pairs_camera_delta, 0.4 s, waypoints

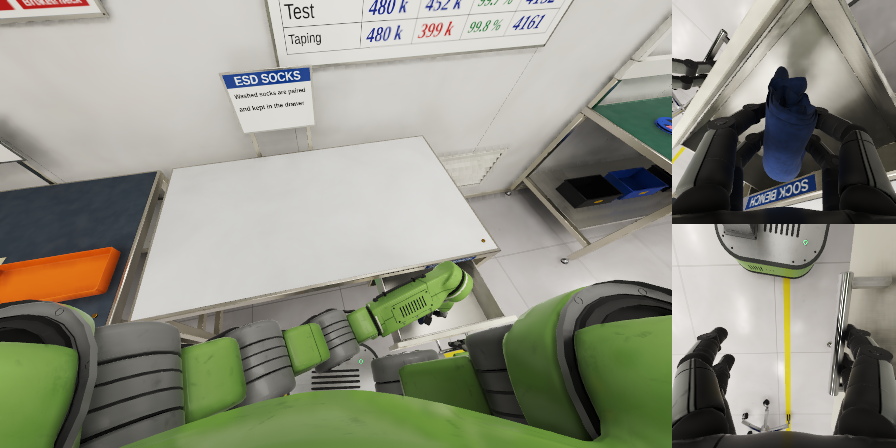R 432 472 739, -17 57 80, -21 -82 54, 126, tips 18 -71 147, 18 71 147, -18 72 147, -18 -71 147. L 309 265 744, 16 51 84, -83 -39 40, 24, tips 18 23 147, 18 -16 147, -18 -19 147, -18 17 148. Base. Camera 1551, 0 -55 -83

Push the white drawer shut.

R: position x=+0 y=+0 z=+0 rotation rx=+0.0 ry=+0.0 rz=+0.0 thumb thumb_x=+0 thumb_y=+0 thumb_z=+0 index index_x=+0 index_y=+0 index_z=+0 middle middle_x=+0 middle_y=-1 middle_z=+1 ring ring_x=+0 ring_y=+0 ring_z=+0 | L: position x=+2 y=+45 z=+72 rotation rx=+0.1 ry=+0.6 rz=-0.5 grip=-2 thumb thumb_x=+0 thumb_y=-1 thumb_z=+0 index index_x=+0 index_y=+1 index_z=-1 middle middle_x=+0 middle_y=+3 middle_z=-1 ring ring_x=+0 ring_y=-3 ring_z=-1 | base forward=+0 left=+0 turn_left=+0.0
